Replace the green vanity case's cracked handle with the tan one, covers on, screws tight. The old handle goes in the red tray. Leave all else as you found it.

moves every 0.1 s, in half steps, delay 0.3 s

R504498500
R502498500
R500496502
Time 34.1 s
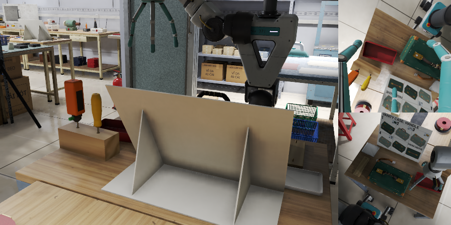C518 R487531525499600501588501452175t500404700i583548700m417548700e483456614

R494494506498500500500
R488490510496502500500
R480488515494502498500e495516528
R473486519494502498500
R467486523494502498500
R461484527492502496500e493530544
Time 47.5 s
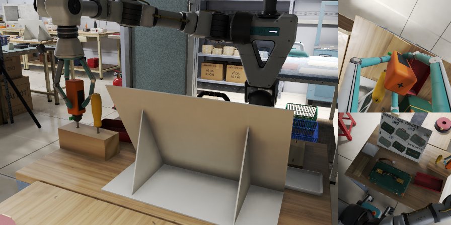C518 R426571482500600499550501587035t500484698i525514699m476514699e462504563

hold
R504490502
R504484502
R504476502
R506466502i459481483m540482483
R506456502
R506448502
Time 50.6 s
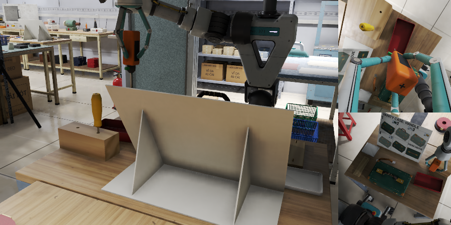C518 R470535502499600498550502587035t500484697i525515699m476514699e461491584

R591498527i459482483m541484483
R591496527
R593496527
R591496527i458482482m542484482
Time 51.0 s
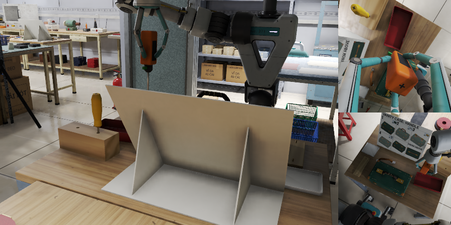C518 R485536507499600498550502587035t500484697i524515699m476514699e461490586

R587494527
R583494526
R573494524t500519494i458483483m542484483
R563496520
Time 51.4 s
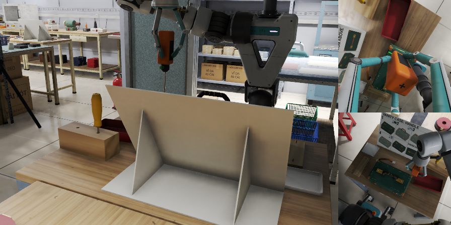C518 R497536510499600499550502587035t500484697i525515699m476515699e461489585

R552496516
R542496513
R530496511
R522496509
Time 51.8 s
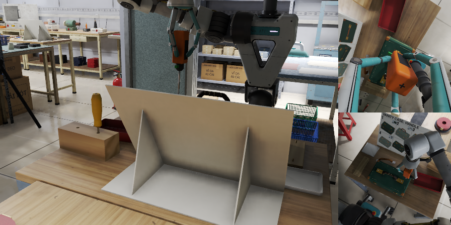C518 R510536514499600499550502587035t500484698i525515699m477515699e462486583

hold
hold
hold
hold
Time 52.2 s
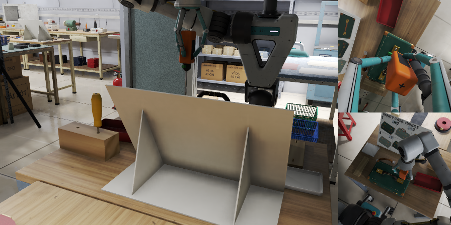C518 R515536516499600499550501587035t500484698i525515699m477515699e463486582

hold
hold
R502498500t500518494i458484483m542485483
hold
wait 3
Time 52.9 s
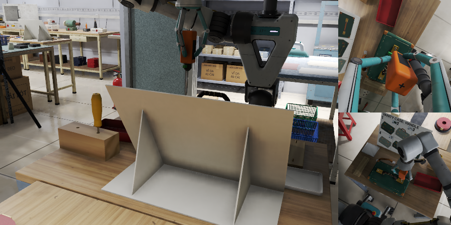C518 R515536516500600499550501587035t500484698i525515699m477515699e463486582

R504498500
R504500500502500500500e500500504
R504504500504500500500e500498504
R502506498e500500502
R502508498504502498500t500517494i457484482m543485482
R502508498504502498500
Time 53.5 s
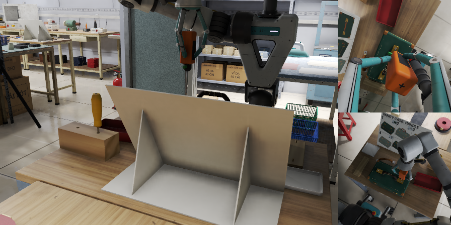C518 R515536516500600499550501587035t500484698i525515699m477515699e463486582

R502506498504500498500
R502504498504500498500
hold
hold
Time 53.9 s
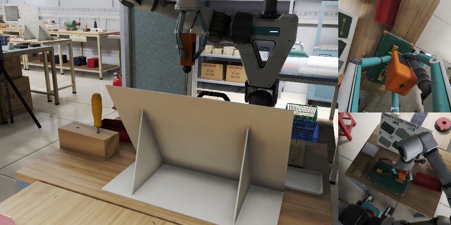C518 R515538515500600501550499586035t500484698i525515699m477515699e463486581

Rt500516495
hold
hold
hold
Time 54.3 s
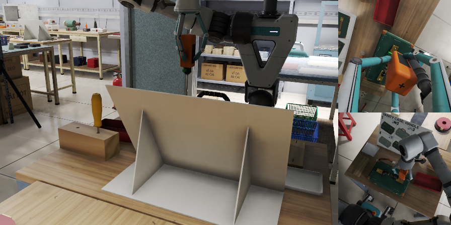C518 R514539515501600503550497586035t500484698i525515699m477515699e463486580

hold
hold
hold
hold
hold
R504494502
hold
Rt500515495i456485482m543486482
R504494500
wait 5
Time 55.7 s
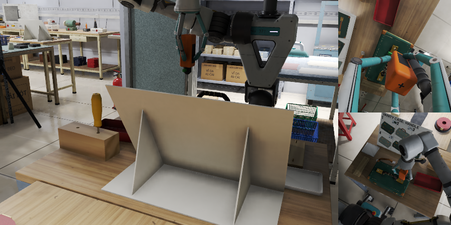C518 R515539515501600503550497586036t500484698i525515699m476515699e463486580

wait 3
R502496502t500525489i463477484m537478484
R502498502
hold
R504500502
R504500500
R504500500
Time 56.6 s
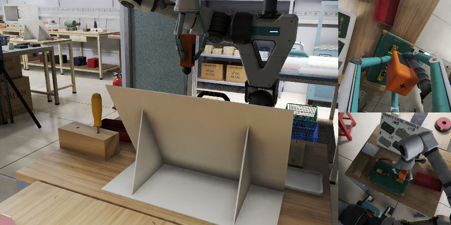C518 R514539515501600503550497586035t500484697i525514699m477514699e463486580

R504500500
R504500502
R504500502
R502500502
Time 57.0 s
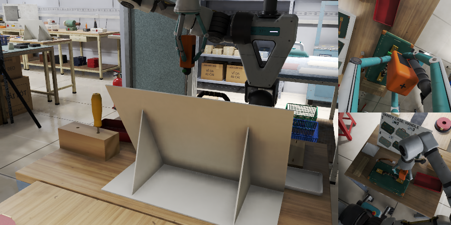C518 R514539515501600503550497586035t500484697i525514699m477514699e463486580

R502500500
R502500500
R504500500
hold
hold
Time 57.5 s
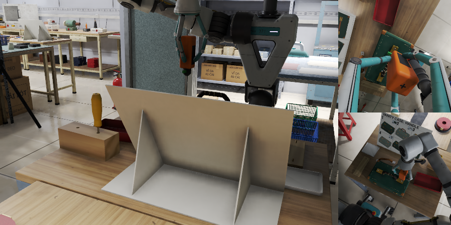C518 R515540515501600503550497586035t500484697i525514699m477514699e463487580

hold
R502496500
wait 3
R504496502
hold
R504498502
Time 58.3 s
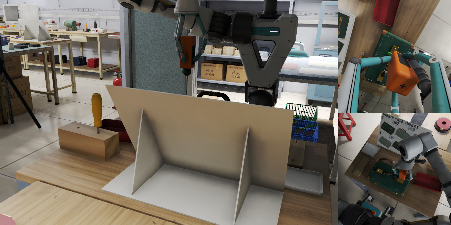C518 R514540515501600503550497586035t500484697i525514699m477514699e463487580

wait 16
R504494502
hold
R504492500
R504490500
hold
R504490500
hold
hold
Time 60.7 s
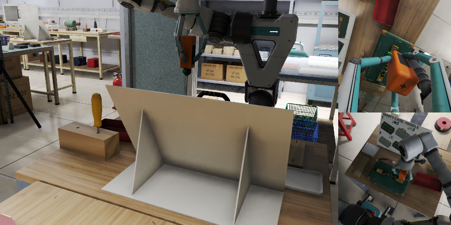C518 R515540515501600503550497586035t500484697i525514699m477514699e463487580

hold
hold
hold
hold
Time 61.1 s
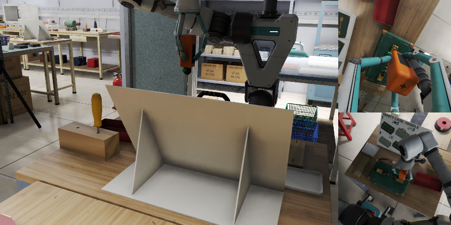C518 R515539515501600503550497586035t500484697i525514699m477514699e463486580

hold
hold
R502496502
hold
hold
hold
hold
hold
hold
R502496500
hold
hold
hold
R504496502
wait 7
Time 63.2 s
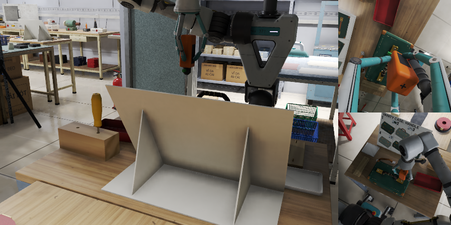C518 R514539515501600503550497586035t500484697i525514699m477514699e463487580

hold
hold
R504496498502500500500
R500496496502500498500
R500496494504500498500
hold
R502496498
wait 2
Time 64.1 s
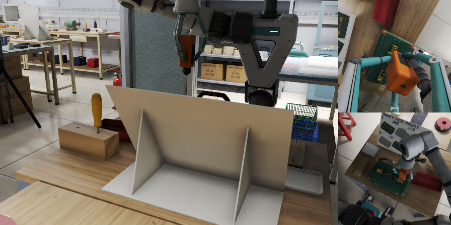C518 R514539514502600504550495586035t500484697i525514699m477514699e463487579

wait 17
R504498502
R504500502
hold
R504500500
R504500500
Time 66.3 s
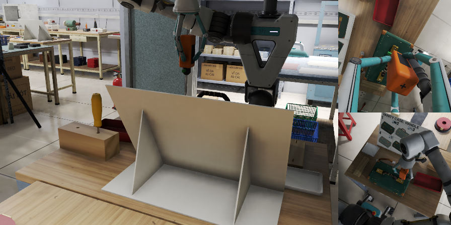C518 R514539514502600505550495586035t500484697i525514699m477514699e463487579

R504500500
R504500500
R504500500
hold
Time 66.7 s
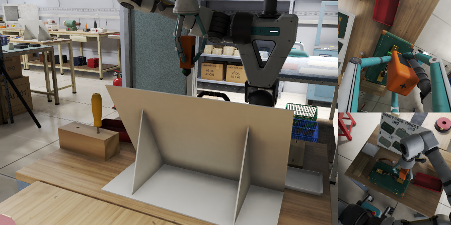C518 R514540514502600505550495586035t500484697i525514699m477514699e463487579

hold
R502500502
R502496502
hold
R504496500
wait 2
R504498500
R504500502
R504502502
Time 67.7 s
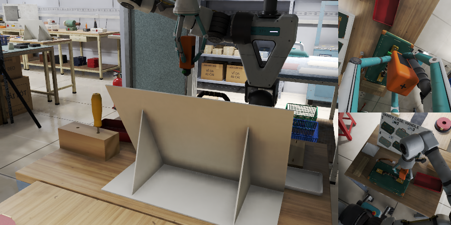C518 R514540514502600505550495586035t500484697i525514699m477514699e463487579

hold
R502504500
hold
hold
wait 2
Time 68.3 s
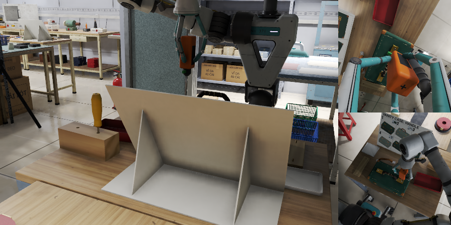C518 R514540514502600505550495586035t500485697i525514699m476514699e463487579

hold
hold
hold
hold
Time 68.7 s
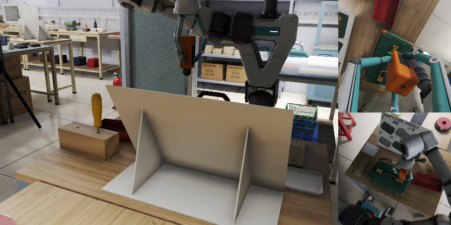C518 R514540514502600505550495586035t500485697i525514699m477514699e463487579

hold
hold
hold
hold
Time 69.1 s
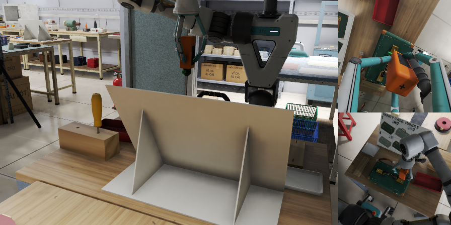C518 R514540514502600505550495586035t500485697i525514699m477514699e463487579

hold
hold
hold
hold
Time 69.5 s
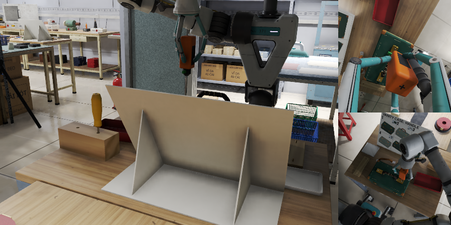C518 R514540514502600505550495586035t500485697i525514699m477514699e463487579

hold
hold
hold
hold
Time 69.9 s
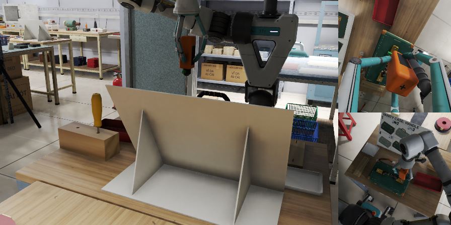C518 R514540514502600505550495586035t500485697i525514699m477514699e463487579

hold
hold
hold
hold
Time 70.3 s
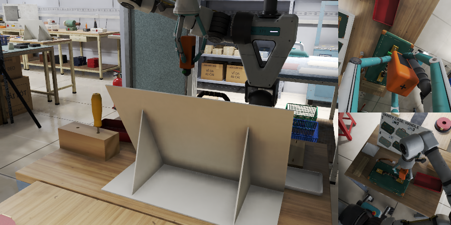C518 R514540514502600505550495586035t500485697i525514699m477514699e463487579

hold
hold
hold
hold
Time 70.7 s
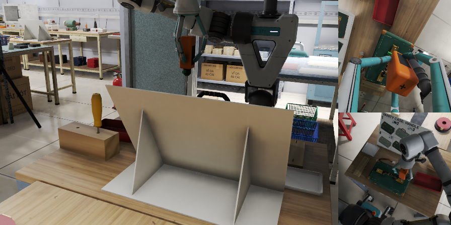C518 R514540514502600505550495586035t500485697i525514699m477514699e463487579

hold
hold
hold
hold
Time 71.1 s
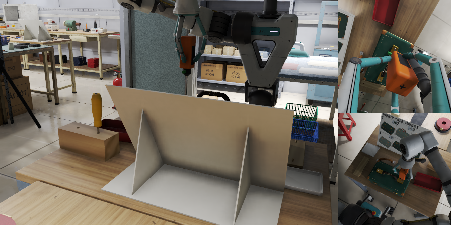C518 R514540514502600505550495586035t500485697i525514699m477514699e463487579

hold
hold
hold
hold
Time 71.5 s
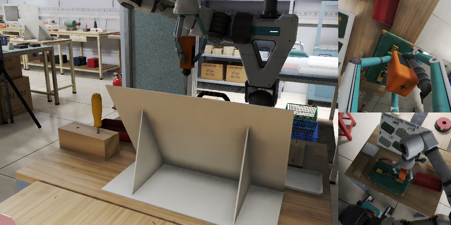C518 R514540514502600505550495586035t500485697i525514699m477514699e463487579

hold
hold
hold
hold
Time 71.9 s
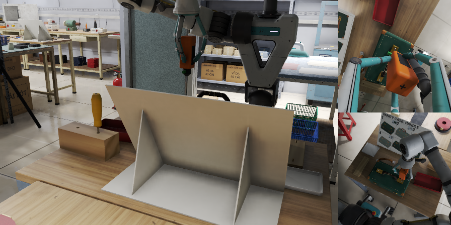C518 R514540514502600505550495586035t500485697i525514699m477514699e463487579

hold
hold
hold
hold
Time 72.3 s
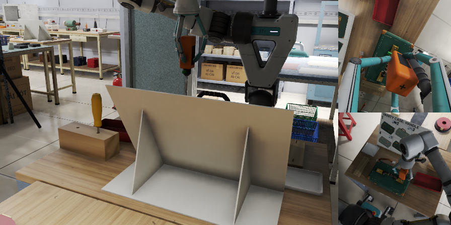C518 R514540514502600505550495586035t500485697i525514699m477514699e463487579

hold
hold
hold
hold
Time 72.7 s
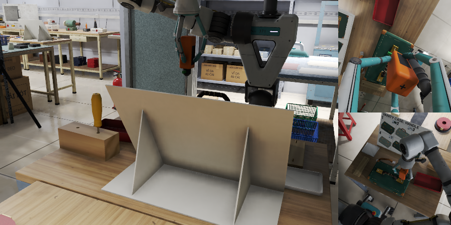C518 R514540514502600505550495586035t500485697i525514699m477514699e463487579

R502504502
hold
hold
hold
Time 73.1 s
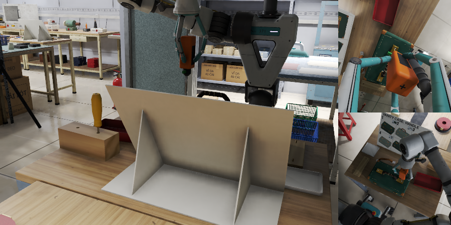C518 R514540514502600505550495586035t500485697i525514699m477514699e463487579

hold
hold
hold
hold
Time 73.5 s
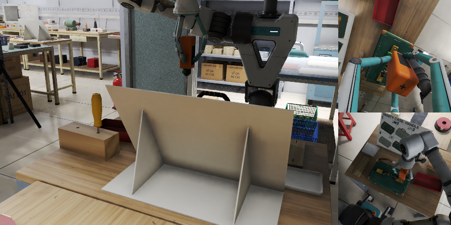C518 R514540514502600505550495586035t500485697i525514699m477514699e463487579

hold
hold
hold
R504502500
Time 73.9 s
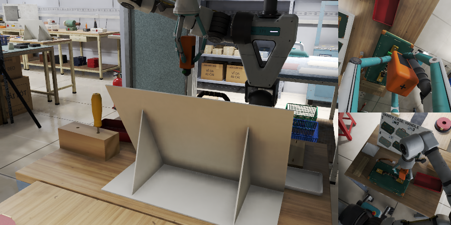C518 R514540514502600505550495586035t500485697i525514699m477514699e463487579

hold
R502504500
hold
hold
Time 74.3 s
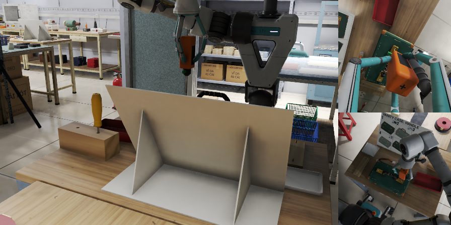C518 R514540514502600505550495586035t500485697i525514699m477514699e463487579

hold
hold
hold
hold
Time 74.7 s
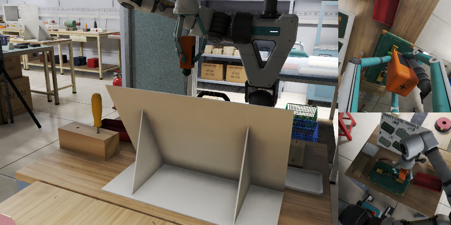C518 R514540514502600505550495586035t500485697i525514699m477514699e463487579

hold
hold
hold
hold
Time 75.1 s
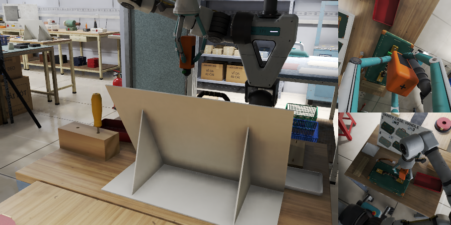C518 R514540514502600505550495586035t500485697i525514699m477514699e463487579

hold
hold
R504502500
hold
